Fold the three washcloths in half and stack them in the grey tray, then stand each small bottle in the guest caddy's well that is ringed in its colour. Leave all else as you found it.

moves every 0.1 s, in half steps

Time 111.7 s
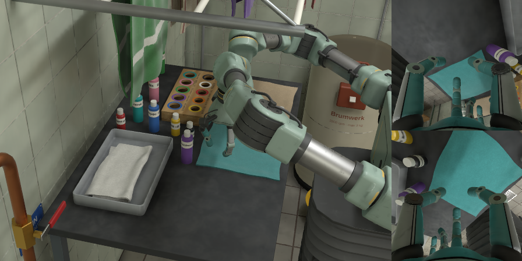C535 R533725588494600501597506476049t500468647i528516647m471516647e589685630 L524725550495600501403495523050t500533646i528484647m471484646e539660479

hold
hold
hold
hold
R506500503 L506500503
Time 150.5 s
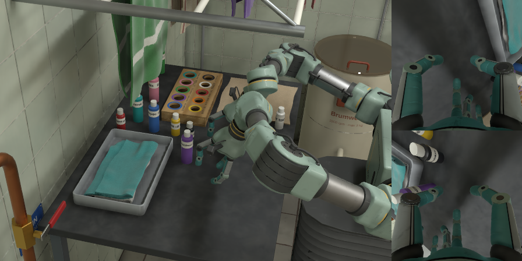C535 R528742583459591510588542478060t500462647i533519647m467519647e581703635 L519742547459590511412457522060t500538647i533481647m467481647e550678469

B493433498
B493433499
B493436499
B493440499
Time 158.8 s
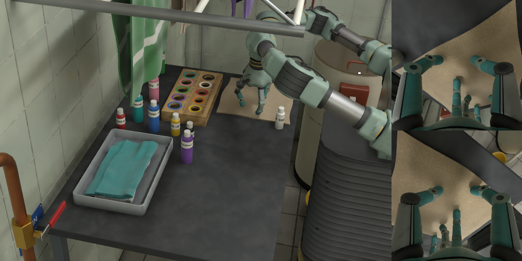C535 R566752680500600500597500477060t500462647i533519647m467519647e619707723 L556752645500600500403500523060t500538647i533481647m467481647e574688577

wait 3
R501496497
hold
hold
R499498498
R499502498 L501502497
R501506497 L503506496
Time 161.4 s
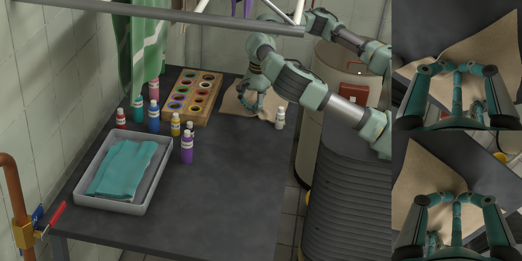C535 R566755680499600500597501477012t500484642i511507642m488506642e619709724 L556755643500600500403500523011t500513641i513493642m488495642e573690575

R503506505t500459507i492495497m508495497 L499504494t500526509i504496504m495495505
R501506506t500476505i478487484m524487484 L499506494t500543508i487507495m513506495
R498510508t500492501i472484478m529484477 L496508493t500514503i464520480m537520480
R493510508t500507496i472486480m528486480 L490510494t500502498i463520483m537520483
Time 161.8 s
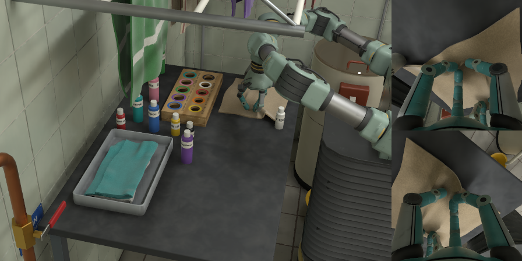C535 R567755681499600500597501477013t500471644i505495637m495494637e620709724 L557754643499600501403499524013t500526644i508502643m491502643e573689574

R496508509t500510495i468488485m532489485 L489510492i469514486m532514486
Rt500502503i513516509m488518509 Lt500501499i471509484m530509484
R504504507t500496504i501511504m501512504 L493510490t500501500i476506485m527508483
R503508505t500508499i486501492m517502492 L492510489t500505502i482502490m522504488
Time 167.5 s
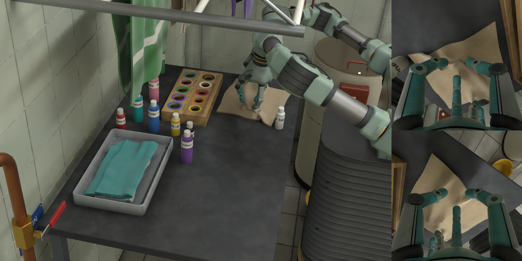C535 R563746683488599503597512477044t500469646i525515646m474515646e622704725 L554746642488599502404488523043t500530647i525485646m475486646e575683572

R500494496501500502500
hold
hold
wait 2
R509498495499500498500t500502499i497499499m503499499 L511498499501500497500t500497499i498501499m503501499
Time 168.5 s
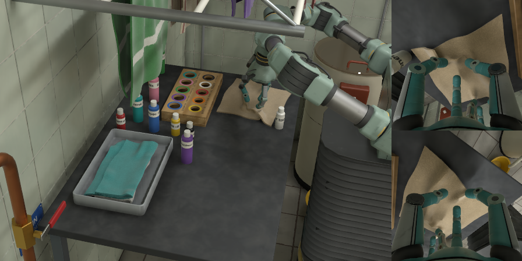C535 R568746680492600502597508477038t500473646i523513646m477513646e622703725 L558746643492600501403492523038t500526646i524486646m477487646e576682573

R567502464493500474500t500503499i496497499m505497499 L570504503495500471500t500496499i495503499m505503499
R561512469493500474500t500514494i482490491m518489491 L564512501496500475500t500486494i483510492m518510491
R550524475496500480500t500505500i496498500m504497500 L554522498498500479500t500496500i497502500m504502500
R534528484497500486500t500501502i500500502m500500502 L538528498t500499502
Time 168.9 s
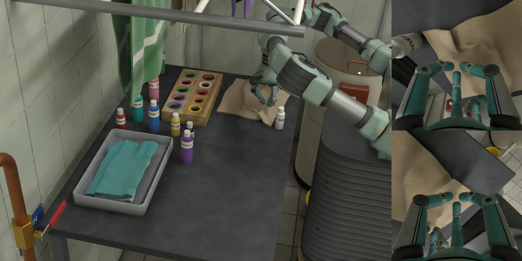C535 R578748675505600499597495477010t500485644i511506642m490506642e622704725 L569748643505600499403505523010t500514643i511493643m490494642e575685574

R522528490t500499503i503502504m496502504 L523528497t500502503i503498504m497498504
R512518496t500506498i494496497m507496497 L512520498t500498499i498501499m502501499
Rt500517491i480488487m520488487 Lt500486493i483510490m517510490
R504502498t500503499i497498499m503498499 Lt500497499i497502499m503502499
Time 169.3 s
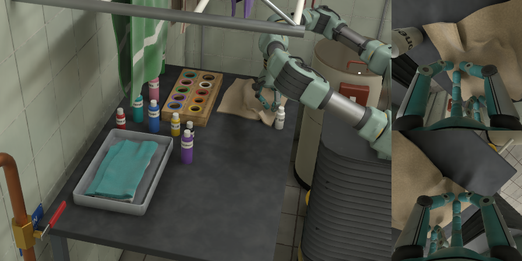C535 R580752674509600498597491477000t500490643i507504642m494503642e622707726 L571752643508600498403509523006t500512644i510494643m491495643e574687574

Rt500505498i494497497m506497497 Lt500494497i492505496m508505496
Rt500494504i507505505m493505505 Lt500506504i506496505m493496505
Rm493505504 Lm493496504
hold
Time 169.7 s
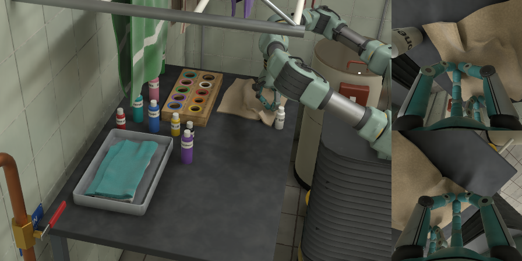C535 R581752674509600498597491477009t500487646i511506645m490506645e622707726 L572752643508600498403509523009t500513646i511494645m490494645e574687574

hold
Rt500499500 L503500496t500501500
R502500499
R502502499 L503502496
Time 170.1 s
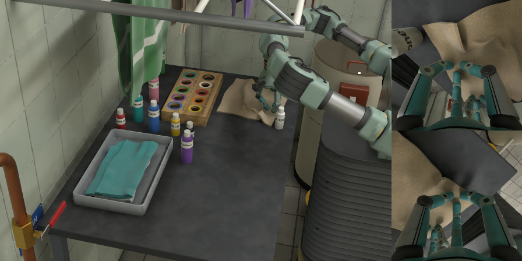C535 R581753674509600498597491477015t500485647i513508647m487508647e622707726 L572753643508600498403509523014t500515647i513492647m487493647e574687574

L501504497
R501504497 L502504499
L502504499
R503504496 L502504499
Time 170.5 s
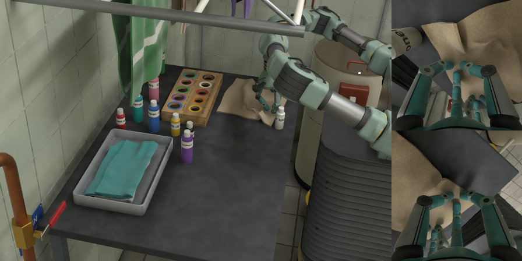C535 R581753674509600498597491477014t500485646i513508647m487508647e622708726 L572753643508600498403508523014t500515646i513492647m487493647e574688574

R504504498 L502504499
R504504498 L504504498
R506504499 L508504498
R508504498 L512502501
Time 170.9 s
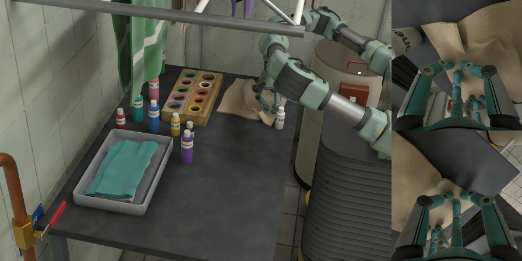C535 R581754674508600498597492477015t500485646i513507647m487508647e622708726 L572754643508600499403508523014t500515646i513493647m487493646e573688574

R512502501 L516502500
R516502500 L522500502m500499500
R519502501 L527500504
R522502502t500501500 L531500503
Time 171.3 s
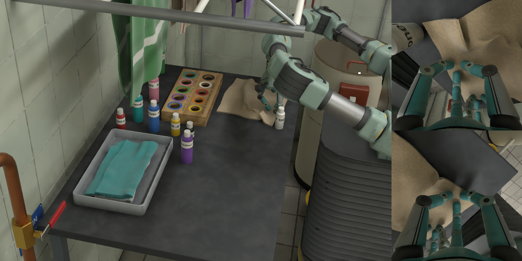C535 R582753674507600498597492477016t500483647i513507647m487508647e623708727 L574753643508600499403508523016t500517647i513493647m487492646e574688574

R522502504t500502500 L531500503i501499500
R524502503 L531500503
R524502503t500503499 L530500504t500497499i501498500
R524502503t500504499 L530500504
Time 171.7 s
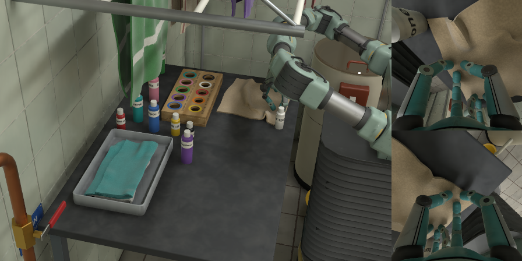C535 R585753675507600498597492477016t500482648i513508647m487508647e625709728 L578753644508600499403508523016t500517647i514492646m487492646e574687575

R522500502t500505498 L530500504i500499500
R522500502 L530500502
R521500500t500505498 L530498502i499499500
R519500501t500503499 L529498503
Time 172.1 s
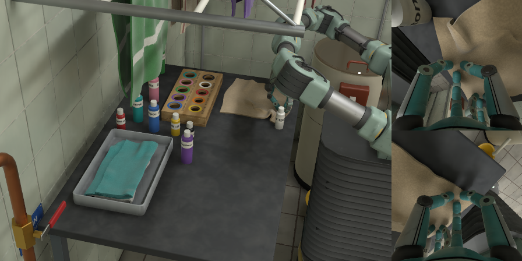C535 R588754676508600498597492477014t500486646i513507647m487508647e626709730 L582753645508600498403508523016t500516647i514492646m487492646e574687576

R516500500 L526500502t500497499
R514500501 L522500502
R512500501t500501500 L516500500
R511500499 L512500501i500500501
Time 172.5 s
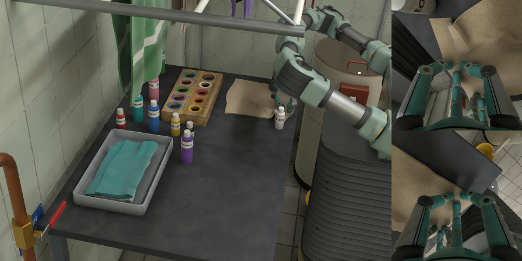C535 R590754676508600498597491477014t500486646i513507646m487508647e627709731 L585754645508600498403508523015t500515646i513492646m487492646e575687577

Rt500501500 Lt500499500
Rt500501500
R504502498t500501500 Li499500500
Lt500499500
Rt500501499
Lt500499500
R502496499 L504494498
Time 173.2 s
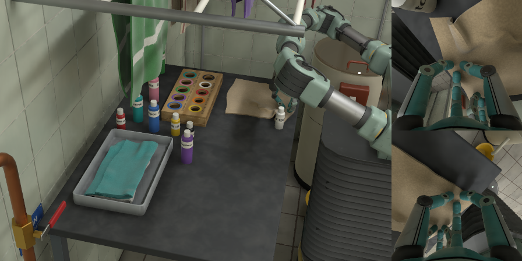C535 R590754676508600498597492477014t500485646i513507646m487508647e628709731 L586753645508600498403508523014t500515647i513493647m487492646e575687577

R502486499t500501500 L502484499
R494470501t500497500i503503500m497502500 L495470498t500503499i502497499m497499500
R481454503501500502500t500496500i503502500 L480454497498500501500i503498499
R462448505502500504500t500491500i507504500m494504500 L459448492499500503500t500508500i507496500m494497500
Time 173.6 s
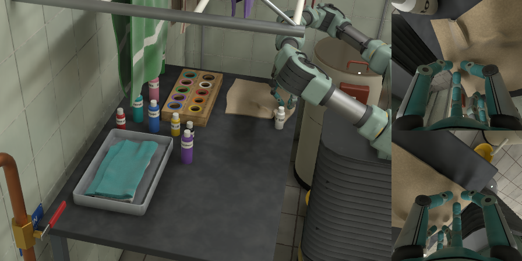C535 R588749677508600498597492477020t500482646i516509646m484509646e627707730 L584749645508600498403508523019t500518646i515491646m485491646e576685577

R441454509501498506500t500494500m495503500 L439456488501500506500m495497500
R427468512502500508500t500493500i506503500m494504500 L426468485502500508500t500508500i507497500m493496500
R422482515504500512500t500492500i507504500m492504500 L420482487501500511500t500509500i508496500m492495500
R428490514504500512500t500493500i507504500m493504500 L428492489501500511500
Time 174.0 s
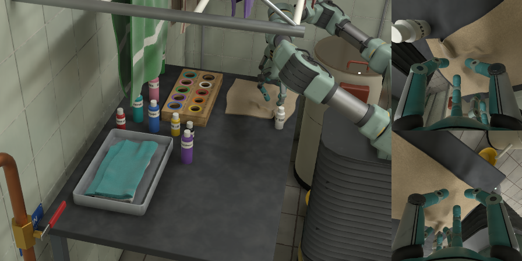C535 R577745679504600499597496477039t500472646i523514646m477514646e625702727 L573744644504600499403504523039t500528646i524486646m476487646e577682575

R443496513503500510500t500493500i506504500m493504500 L443496492501500511500t500506500i506496500m494496500
R464496508502500508500i504502500m496502500 L463496495
R480496504
Lt500501500
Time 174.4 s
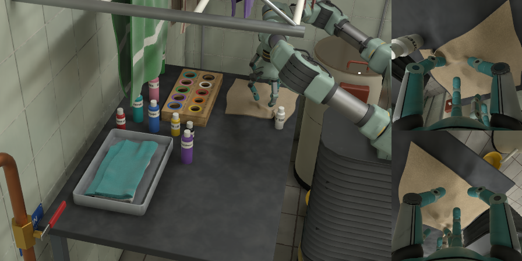C535 R571745680500600500597500477049t500467646i528516647m472516647e623701725 L566744643501600499403501523049t500533646i528484646m472484646e577682574

R499498498 L499498498501500502500
hold
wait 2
L504498495500496500500
L508498493500492500500
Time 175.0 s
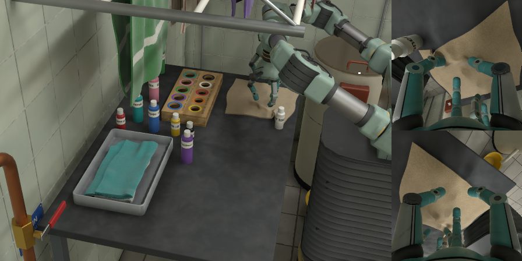C535 R570745680500600500597500477050t500467646i528516647m472516647e623701725 L566744643500600499403500523050t500533646i528483646m472484646e577682574

L513498491500484500500t500496499i495503499m505503499
L518498488502478499500t500499500i499501500m501501500
L522498486503470501500t500496499i496503499m504503499
L522500486503468501500t500501501i501500501m499500501
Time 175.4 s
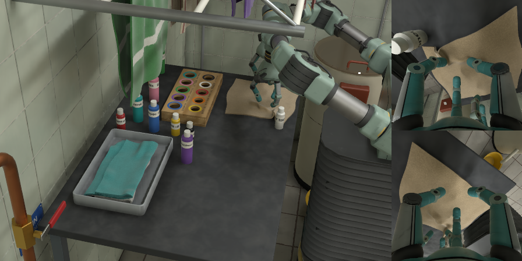C535 R570745680500600500597500477050t500467646i528516647m472516647e623701725 L568744642500600500401500513044t500531646i526485646m474485646e576681572

L523500488500466500500t500500501m499499501
L523502488500464500500i501500501m500499501
L522504486500464500500t500499500m500499500
L521508484500466500500
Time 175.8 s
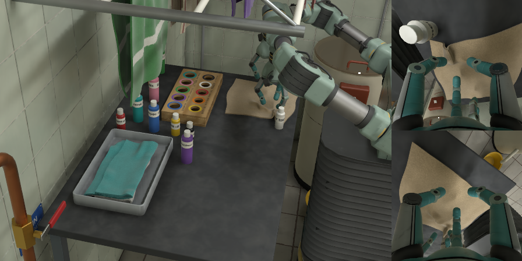C535 R570745681500600500597500477050t500467646i528516647m472516647e623701725 L572745640500600500400500493045t500531647i526485647m474485647e576681570

L517518482500472500500
L514530479500482500500
L508536482502490499500
L505534484
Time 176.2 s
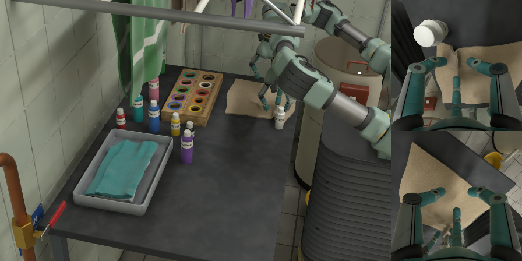C535 R570745680500600500597500477050t500467646i528516647m472516647e623701725 L574749637500600500402500481044t500530647i526485647m474484647e574683567

L502522487m500501500
hold
hold
hold
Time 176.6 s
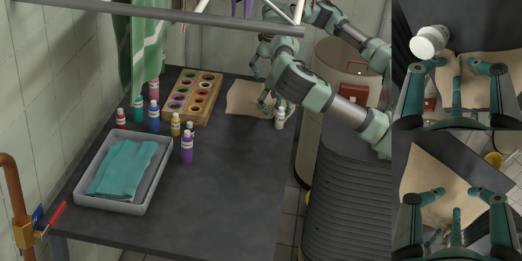C535 R570745680500600500597500477050t500467646i528516647m472516647e623701725 L574752636500600501402500480044t500530647i526485647m474485647e573685566

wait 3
L501498497
hold
hold
L501500497
L499502498498500501500
L500504500
L502506499
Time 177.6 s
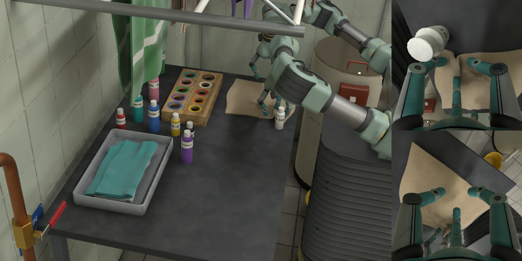C535 R570745680500600500597500477050t500467646i528516647m472516647e623701725 L574753636500600500402500480044t500530647i526485647m474485647e573685566

L502506499
L501506497
L501506497i500499500
L502508499
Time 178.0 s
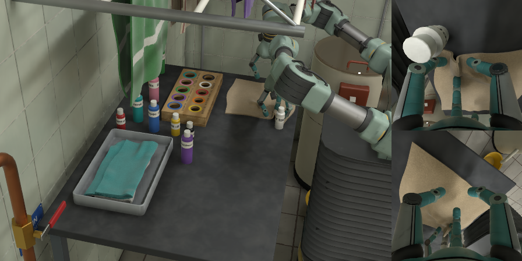C535 R571745680500600500597500477050t500467646i528516647m472516647e623701725 L574754636500600500402500480044t500530647i526485647m474485647e573686566

Lt500504500i503497500m497498500
L503506501t500505500i504497500m496497500
L504504503t500509500i507494500m492495500
Lt500509501i508494501m491494501
L506502503t500513501i511491501m488492501
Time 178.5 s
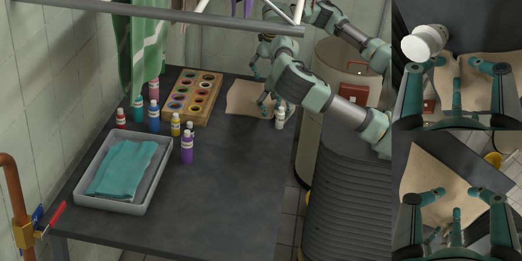C535 R570745680500600500597500477050t500467646i528516647m472516647e623701725 L574754637500600500402500480052t500535646i529484645m471484646e573686567

L506504503t500512501i511491501m489493501
L506504503t500514500i513490501m486491501
L505502504t500512500i512491501m487492501
L505502504t500513500i514490500m485491500
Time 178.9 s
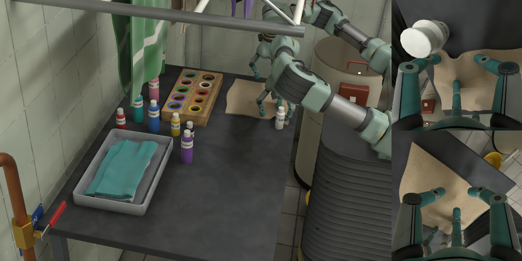C535 R570745680500600500597500477050t500467646i528516647m472516647e623701725 L575754637500600500402500480073t500547646i537478646m463478646e573686568

L506504503i513491500m486492500
L507504505t500509500i515490500m484491500
L507504505m484491500
L507504505t500509499i512493499m481489499
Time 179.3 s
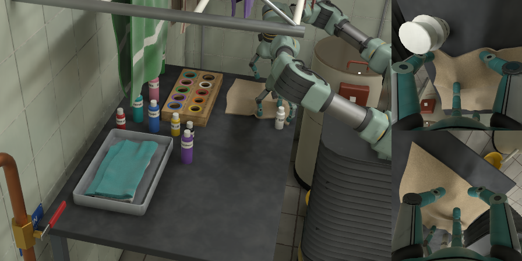C535 R570745680500600500597500477050t500467646i528516647m472516647e623701725 L575754638500600500402500480092t500557646i548471646m457475646e573686568

L507504505m481489498
L508504507t500507500i512493499m478487498
Li502500500m480488497
L506502506t500502500i494504501m483489497
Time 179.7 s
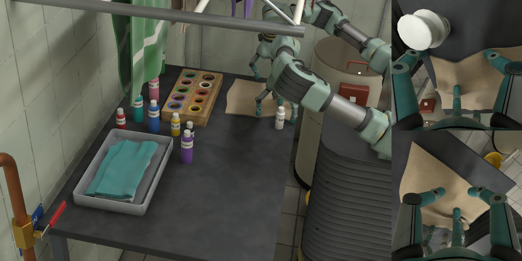C535 R570745680500600500597500477050t500467646i528516647m472516647e623701725 L575754639500600500402500480113t500564646i559465645m447470646e573686569

Lt500496501i496503502m494496500
Lt500487501i489507502m512506501
L505502502t500478500i481512501m525513500
L504504500t500470497i468519496m537520494
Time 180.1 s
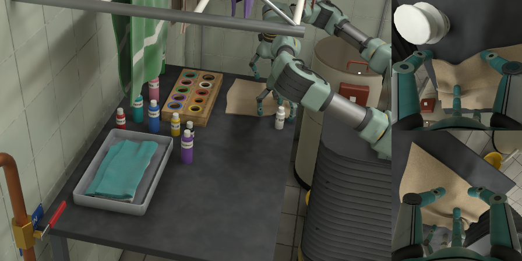C535 R570745681500600500597500477050t500467646i528516647m472516647e623701725 L576754640500600500402500480093t500554647i546473648m451473646e573686570

Lt500472495i470517493m536520491
Li484509495m523513494
Lt500485497i493504497m511506498
Lt500492500i501500501m501501503
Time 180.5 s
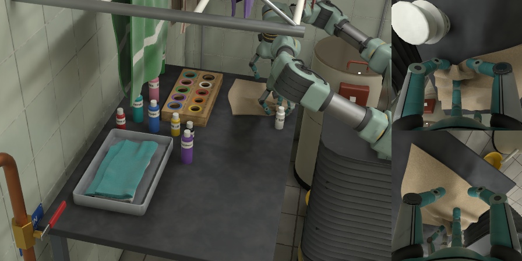C535 R570745680500600500597500477050t500467646i528516647m472516647e623701725 L576755639500600500402500480030t500527642i520488642m485491640e573686570

Lt500495501i502499502m499499503
Lt500498502i503498502m497499503
L501498497i502498502
L502492499t500502501i504498501m495497502
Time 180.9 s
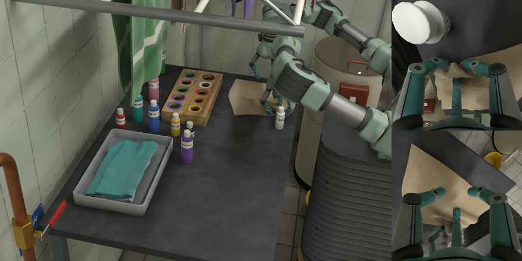C535 R570745680500600500597500477050t500467646i528516647m472516647e623701725 L576754639500600500402500480030t500524644i522487644m484491643e573686570

L502484499t500503502i503498502m494496503
L502464499t500513502i509495502m485491503
L497444499500502500500t500511502i505497502m489494502
L489430501500506500500t500511501i507496501m489494501
